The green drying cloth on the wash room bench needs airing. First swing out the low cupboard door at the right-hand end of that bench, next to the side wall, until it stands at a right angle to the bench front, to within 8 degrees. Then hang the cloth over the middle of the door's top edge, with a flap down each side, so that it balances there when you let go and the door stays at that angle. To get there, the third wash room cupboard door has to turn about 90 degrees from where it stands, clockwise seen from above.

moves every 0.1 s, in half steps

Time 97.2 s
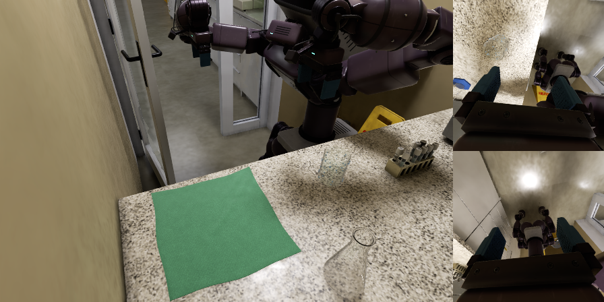C539 R473598510500600500464500593094e455590587 L556581416499600500464500593094e640555425

hold
hold
L497504497
L493510492502496502500e498508489
L491516486503494503500e496516483
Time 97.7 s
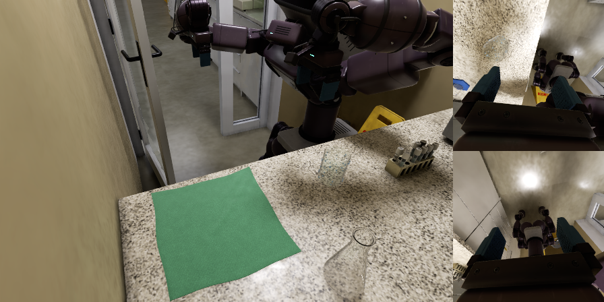C539 R473598511500600500464500593094e455590587 L555582415498600500462499593094e640556424

L487520483505494505500e493522476
L480526479507492506500e492526472
L475532476507488506500e487530464
L469540475507488508500e482536459
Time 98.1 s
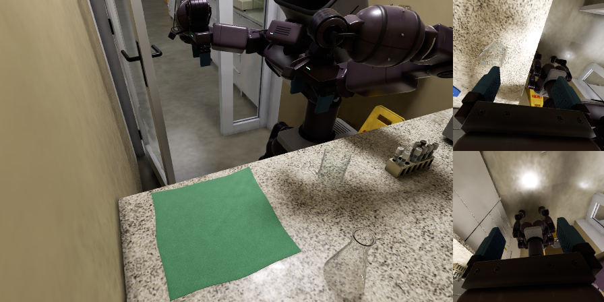C539 R473598510500600500464500593094e455590587 L551589410494600505456493589094e638561418

L462546475508488508500e479540456
L456552478511486506500e471542455
L447558480509486504500e463544453
L440562485509486504500e455548451
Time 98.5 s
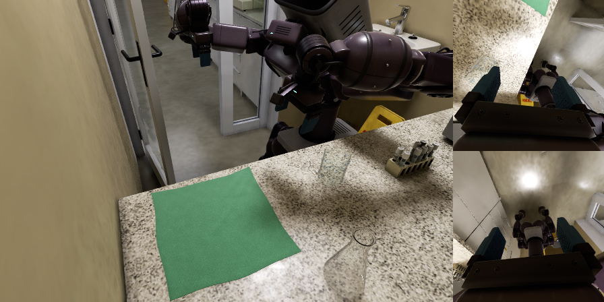C539 R473598510500600500464500593094e455590587 L540600405489599512448484584094e631570408

L432564491509486504500e447544453
L424564500507486504500e440540456
L418566509505486503500e429540458
L415566516504488501500e425540461
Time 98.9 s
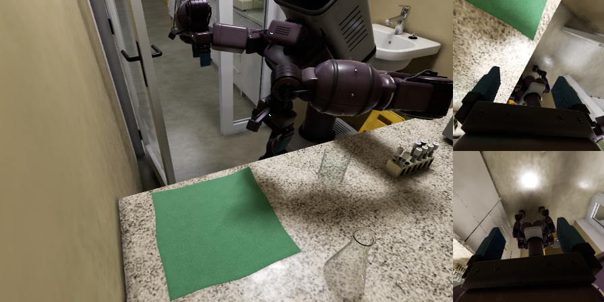C539 R473598510500600500464500593094e455590587 L524615405485598516440478577094e618579398

L411564523502490500500e415530467
L409562533500490500500e411524474
L409558541498492502500e408520482
Re500498502 L412556546494492501500e405510487
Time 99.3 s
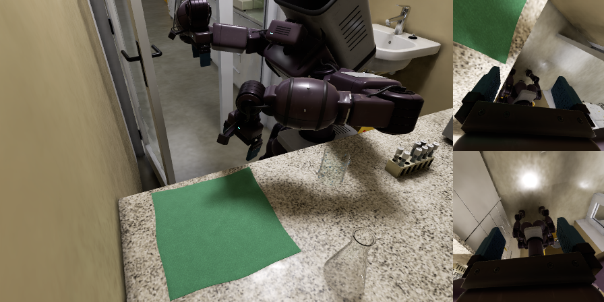C539 R473598510500600500464500593094e455590587 L504628413485598515435479573094e599585392

L413548551491494502500e405500495
L409546558487494501500e391488503
Re500502498 L413540559485494503500e397478512
L432534550485494505500e410474517
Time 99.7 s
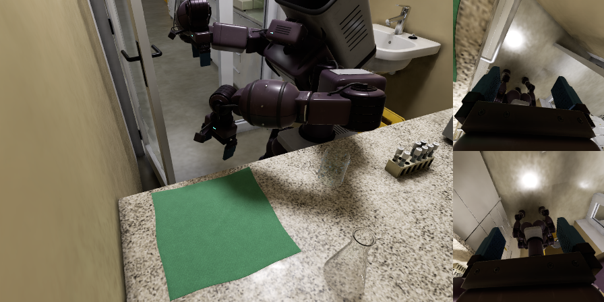C539 R473598510500600500464500593094e455589587 L487637424483598506431484571094e577584392

L436528547483496504500e413470524
L439522544480498506500e420464529
L446514539480498508500e427462533
L454508533481498510500e437460535
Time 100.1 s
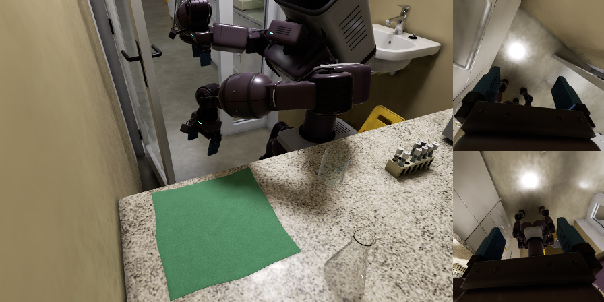C539 R473597510499600500464500593094e455589587 L474642433479597491430491571094e560576399

L456508525481498510500e442458539
L459504520481500510500e448460540
L466496517481500510500e455462539
L473492512484500509500e463460537
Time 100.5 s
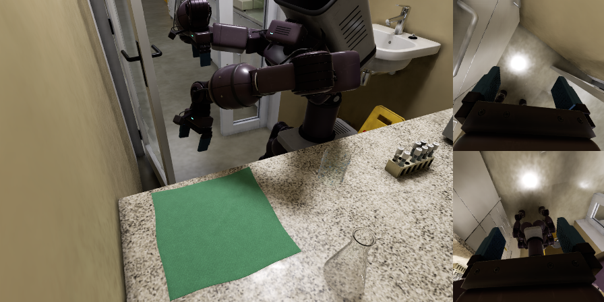C539 R473598510499600500464500593094e455590587 L466642438472593478430496572094e549567407

L476494509484500509500e469466538
L477494503486500507500e476468534
L483492502488500508500e484472527
L485490501490498506500e485480523
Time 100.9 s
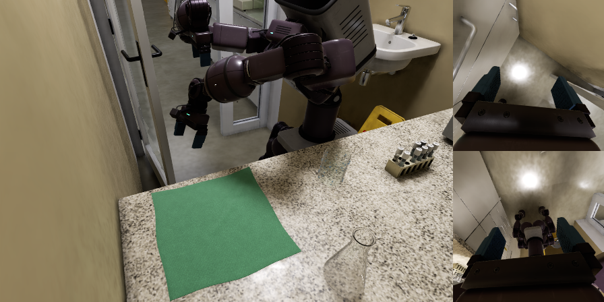C539 R473598510500600500464500593094e455590587 L461641439467589469430500572094e543560414

L489494502493500505500e487484520
L492492500e495488511
L498496500498500502500e499492506
hold
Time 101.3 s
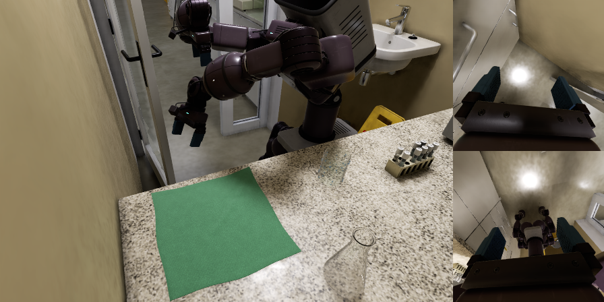C539 R473598510500600500464500593094e455590587 L460640439466588466430500572094e542558417

hold
hold
hold
hold
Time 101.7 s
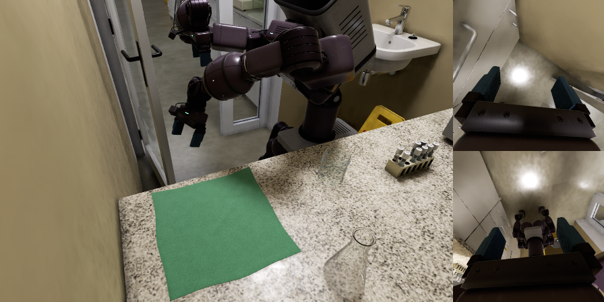C539 R473598510500600500464500593094e455590587 L460640439466588466430500572094e542558417

L500500500
R498508500 L500496500
R498518500500500498500e493518496 Le504510491
R498524500e487526495 L500500500e506524483
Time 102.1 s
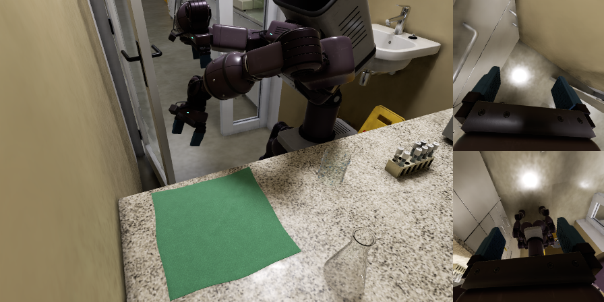C539 R473601511500600500464500593094e454591587 L460639439466588466430500572094e542558416

R498518500e489520495 L498508500e505532479
R502500500500500502500 Le503520486
hold
hold
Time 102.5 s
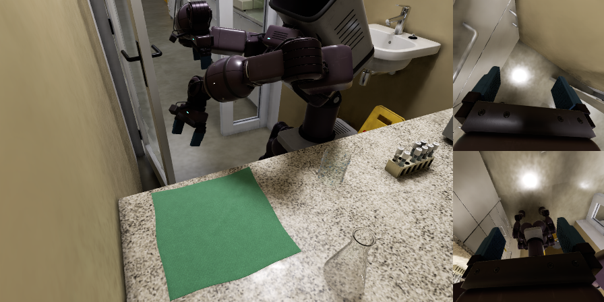C539 R473600511499600500464500593094e453593586 L460639439465587466430500572094e543562414

hold
hold
L497506497500498502500
L491514496497496503493e489518495
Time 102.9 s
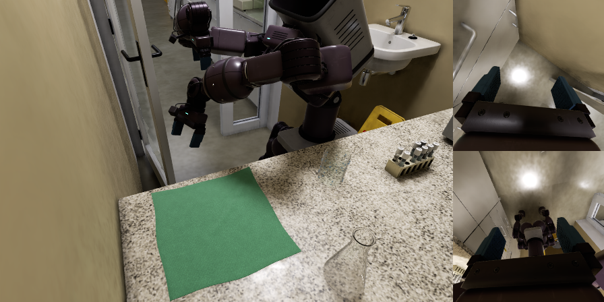C539 R473601511500600500465500593094e452594586 L459640438465587465429500571094e542563414

L477536491495494505500e475538492
Re500500500 L469552485492492507485e465558490
L459564481488488508500e457572492
L452574477485486511491e447586499
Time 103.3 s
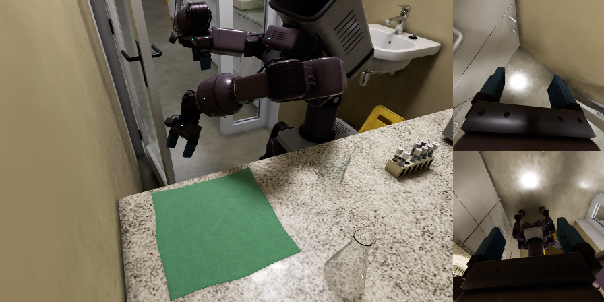C539 R473601511500600500464500593094e453594586 L452652435464583457424501565072e535574412

L448586476485484513500
L446590474485482513492
L444584473485482513500
L446584474485484513493
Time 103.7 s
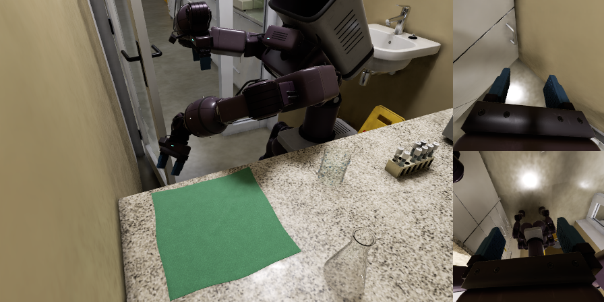C539 R473601511500600500465500593094e452594586 L440671429464574443416501554056e522590417

L451588471485484511500e445566545
L456588468485484511496e451568545
L468582460486486509500e463570537
L480586453488488508500e474572527
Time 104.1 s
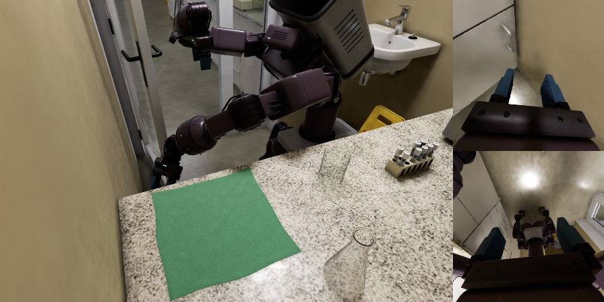C539 R473601510500600500465500593094e453594586 L432690421467565432410501544051e512605426

L490584443490490506500e486570517
L503582439493490505500e495568511
L508574434493490505500e500564508
L510572435493492505503e502566509
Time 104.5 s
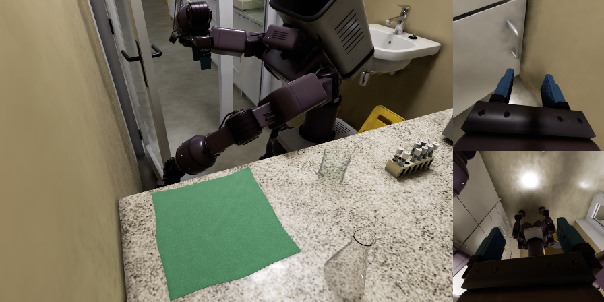C539 R473601511500600500465500593094e453593586 L433707407470560425407500537051e510620429

L508568444495494503500e502560509
L508552455496494501500e504550509
L507530469e502534509
L502520482498498502496e502520509
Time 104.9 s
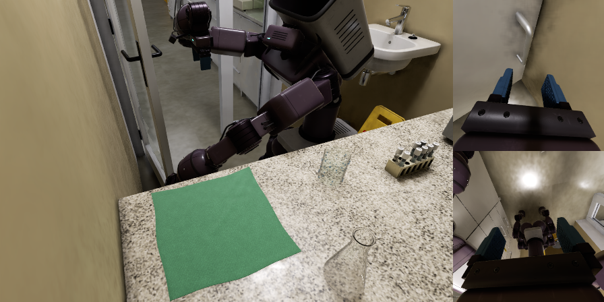C539 R473601510500600500464500593094e453593586 L434717399473558423406500533054e510631431

L502510492
L500506498
L498498498500500500506
hold
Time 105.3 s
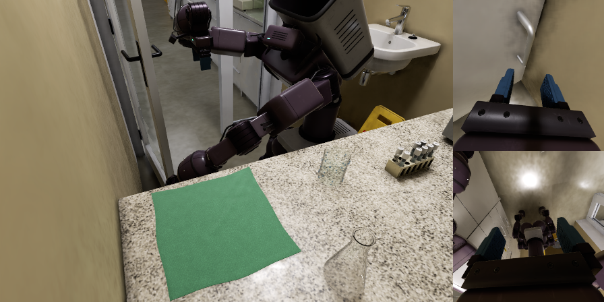C539 R473601511500600500465500593094e453594586 L434717398473557422406500533050e510633431

hold
hold
hold
L498500491
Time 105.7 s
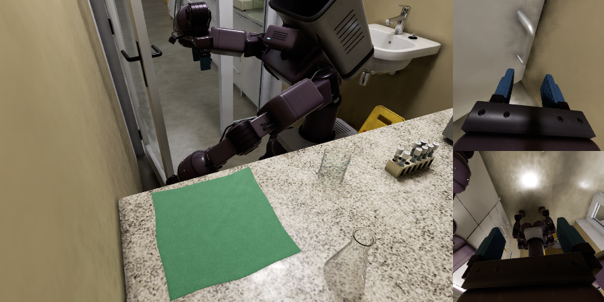C539 R473601511500600500465500593094e453594586 L434718398473557422406500533050e510633431

L496502479500500500491
L494504464
L490504453500500500485
L489502448
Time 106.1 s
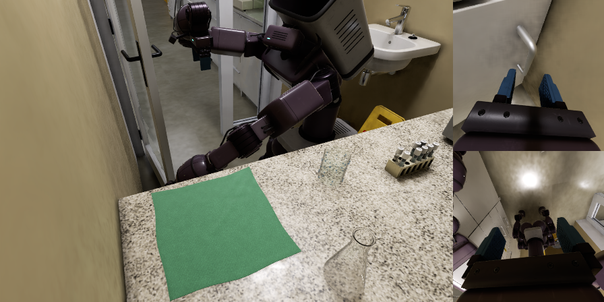C539 R473602511500600500465500593094e453594586 L432718389473557422405500533038e511636432

L488502450500500500487
L487500456
L489502465
L491500476
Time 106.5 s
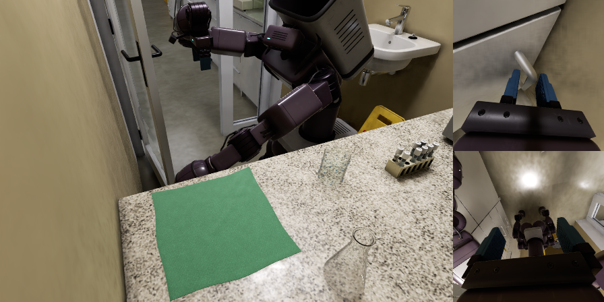C539 R473602510500600500465500593094e453594586 L430719380473557422405500533032e512643435

L495500485
L495498493
L499500494500502502503
L499500494500502500468
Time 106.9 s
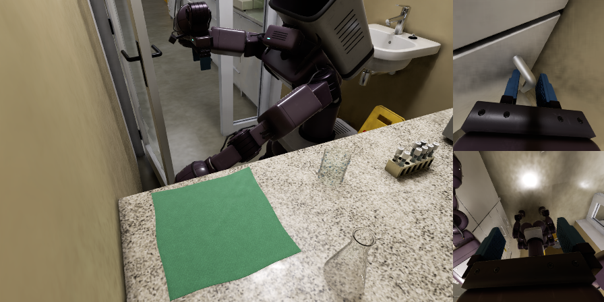C539 R473601511500600500465500593094e453594586 L430719380473557423406500533032e512644436

L501500494500500500500
hold
hold
L500500498
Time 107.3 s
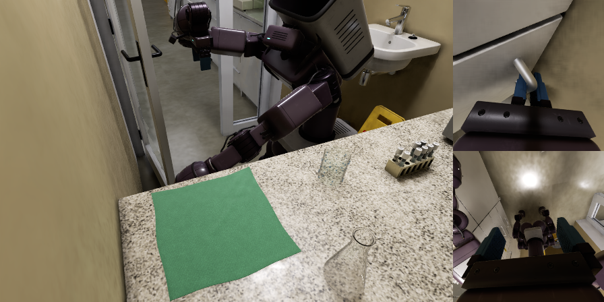C539 R473602510500600500465500593094e453594586 L430719379473557423406499533011e512645436

hold
hold
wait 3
L495500513500502498500
L492500527502504498500
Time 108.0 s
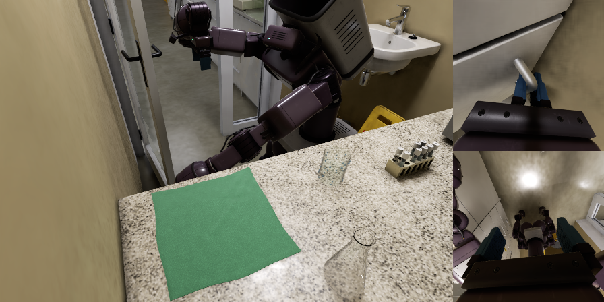C539 R473601510500600500465500593094e453594586 L429719380472557423406499533011e512644436

L489500543503506497500
L486500554505506497500e489478506
L484500572507508495500e484472509
L483500584509508496500
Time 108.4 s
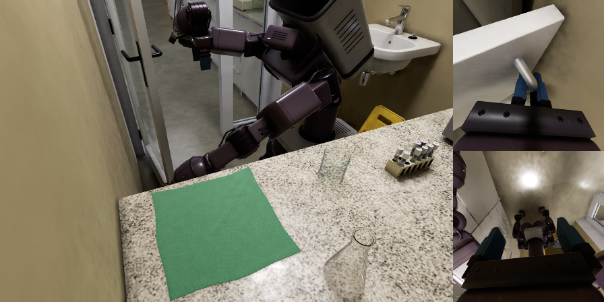C539 R473602510500600500465500593094e453594586 L426719391468558425408499538011e510640436

L485500595510510494500
L490500602510512494500
L493500605512512492500e485472511
L500500604512512492500e485472513
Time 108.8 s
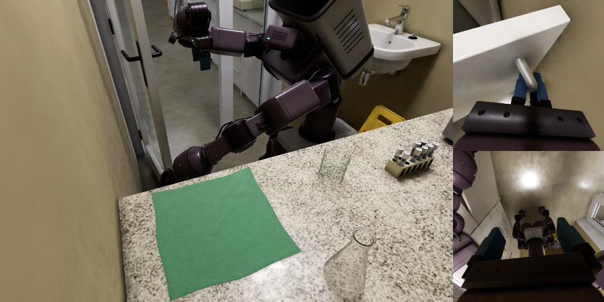C539 R472602510500600500465500593094e453594586 L423719412463562431411499546011e507635439

L503500605512510492500e487474513
L508500604512510492500e487478513
R502498500 L514500605512512492500e489480514
L518500604512512490500e491482512
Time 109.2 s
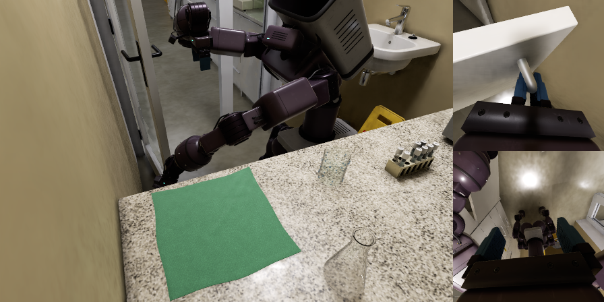C539 R472602510500600500465500593094e453593586 L423719434459566437416499554011e503631443

L522500603512512490500e491484512
L527500602510510490500e489484514
L533500601510510490500e491484514
L536500598510512490500e492486517
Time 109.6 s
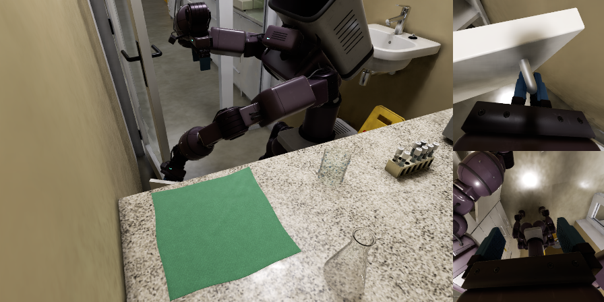C539 R472602510500600500465500594094e452594586 L427719457456570444421499561011e501628447

L542500597512512490500e492488517
L546500596510510490500e492490517
L551500595510510490500e492492517
L554500590510512490500e492494517
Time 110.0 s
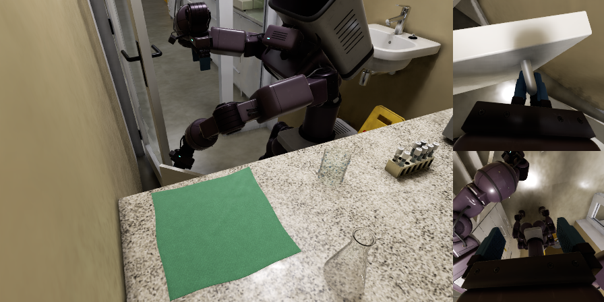C539 R472602510500600500465500593094e453594586 L435719478454574451427499568011e499627453

L558500589510512490500e492494517
L563500588511510488500e494496517
L567500584511510488500e494498519
L570500581511510488500e496500518
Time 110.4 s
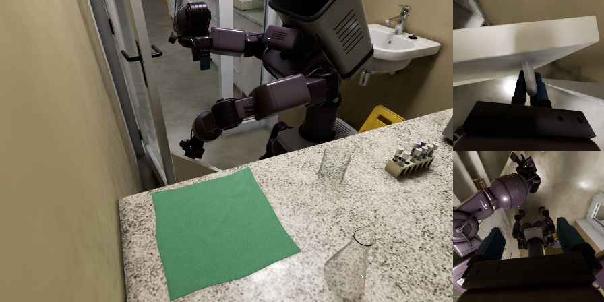C539 R472602511500600500465500593094e453593586 L446719498453578459433499575011e497626459

L575500578508510490500e496502520
L578500574509510488500e496502520
L583500571509510488500e496504520
L585500568509510488500e498506518
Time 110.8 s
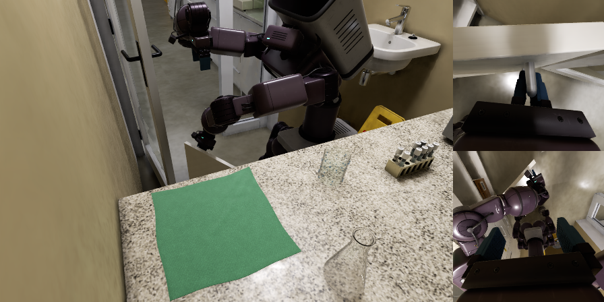C539 R472602511500600500465500593094e453594586 L460720515452581465441499580011e495627466

L588500564509510488500e498508520
L591500561509510486500e500510520
L594500556509510486500e500512520
L597500552509510486500e502514521
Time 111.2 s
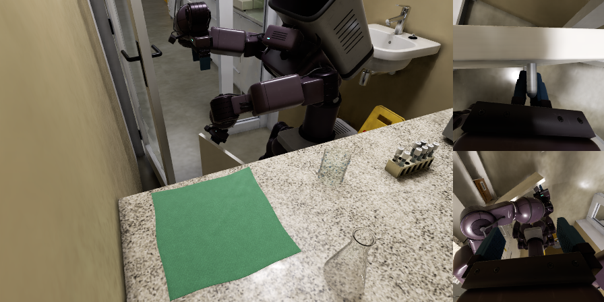C539 R472602511500600500465500593094e453594586 L477720531454585473448499585011e495629474

L598500546506510489500
L601500543507510487500e511544506
L602500539507510487500e511550505
L601500533506510489500e515554505
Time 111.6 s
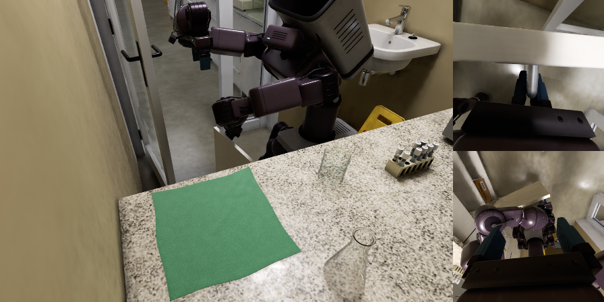C539 R472602511500600500465500594094e453594586 L496720543456588479456500590011e496637480

L595500525505508489500e518556500
L584500518504506491500
L572500510504506493500
L560500505504504493500
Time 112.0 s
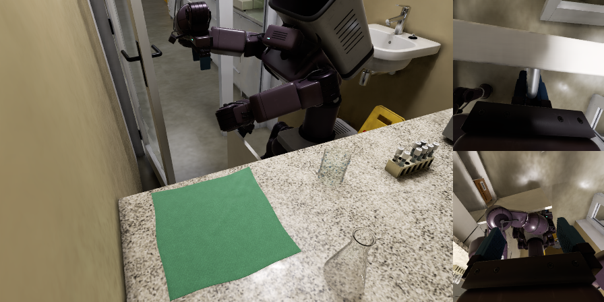C539 R472601511500600500465500593094e453593586 L512720550459590484463500593011e499646484

L548500498504502493500
L536500494503502495539
L523498489
L511496486e497494487
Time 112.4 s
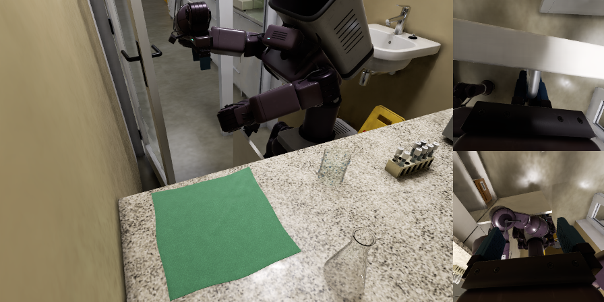C539 R472602511500600500465500593094e453594586 L519720552460590485466500594011e501649487

L505492485
L505490485
L504490493
L500496500
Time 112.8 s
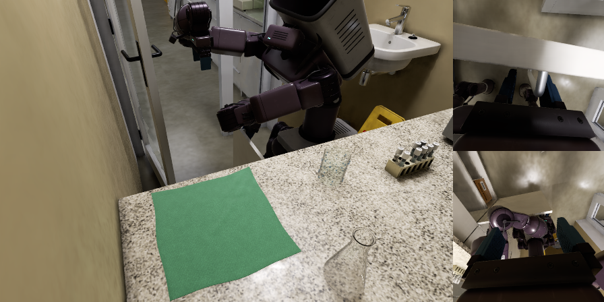C539 R473601510500600500464500593094e453593586 L520718550461591486465500594050e500647485

hold
hold
hold
hold
hold
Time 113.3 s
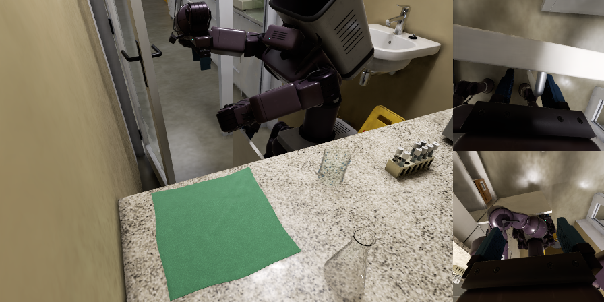C539 R473602511500600500465500594094e453594586 L520718550461591486465499593050e500647485

R502494500 L502500500
R502486500500500502500e506486501 L502502500e504492501
R502480500e509478504 L500502500500500498500e510484502
R504474501e513474505 L500500502e514478503
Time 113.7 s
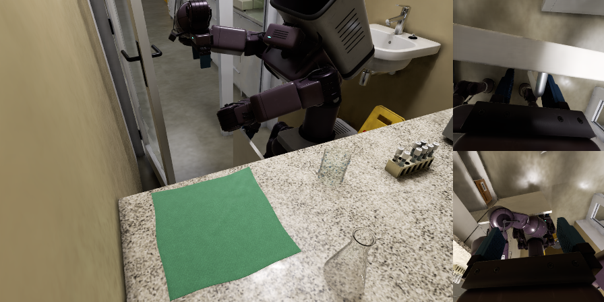C539 R473599511499600500465500594094e454591586 L519718550462591486464500593050e501646485

R504472501e515472505 Le518476504
R502468500500500502500e519466506 L502504500e521472505
R502462500e523462507 Le525466506
R502458500e527458508 Le529462508
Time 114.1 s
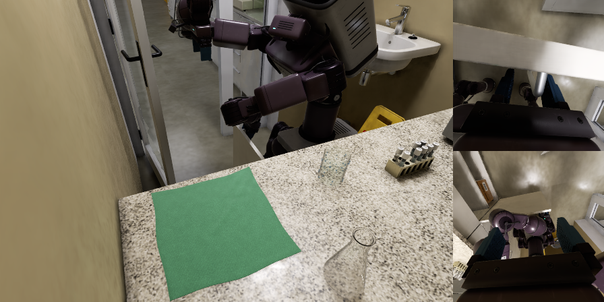C539 R474591511498600500465499594094e458583587 L520718551462591486464500593050e505639486

R502460500e529456508 Le533460509
R500460500e531454509 Le535460510
R500456500e533452509 Le537462510
R500456500e533452509 Le536462512
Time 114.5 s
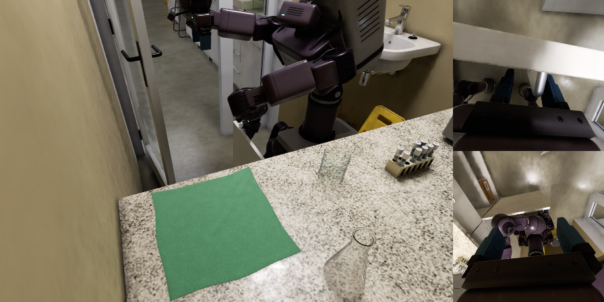C539 R474582511498600500465499594094e464573589 L520718551462591486464500593050e512631488

R500460500e533454509 Le538464514
R498464500e533454509 Le538464514
R498466500e533454507 L500498500e538466514
R498468500e531458507 Le536470514
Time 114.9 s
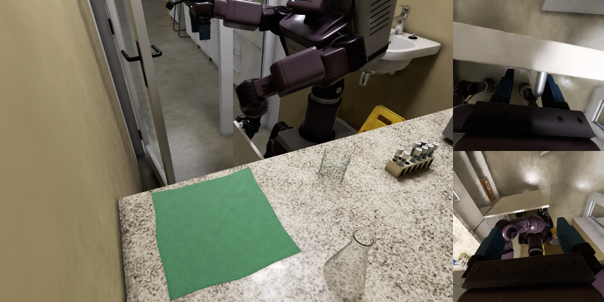C539 R474573511498600500465499593094e472563590 L520718551462591486464500593050e521623491

R498474500e527464506 L500498500500500500500e532474513
R496480499500500498500e522472503 Le526480512
R496484499e516478501 L498498500e521484509
R496488499e512484501 Le515488505
